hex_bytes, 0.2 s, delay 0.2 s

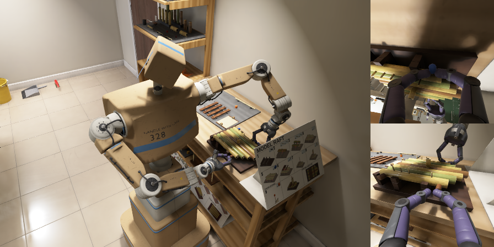R 229 955 972, 67 24 70, 72 0 -69, 2, tips 0 -10 146, 0 9 147. L 411 959 1076, -43 90 -4, 52 21 -83, 6, tips 0 13 130, 0 -10 130. Base. Camera 1010, 0 60 80, 100 -1 0

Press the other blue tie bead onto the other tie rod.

800800800800800800EA2800800800800800800800800800800800800FFF800800800800800800800800800
